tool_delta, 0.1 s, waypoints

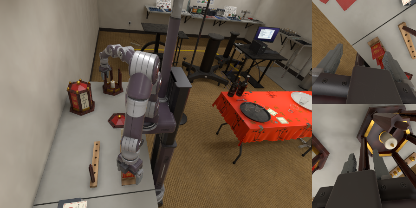R -371 929 1454, -1 100 0, 57 0 82, 40. L -24 744 402, 0 100 -1, -82 0 58, 94. Base. Camera 1105, 8 63 77, 99 -13 0

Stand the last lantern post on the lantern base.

R500499471500500500500 L500500500500500501500 B500500500
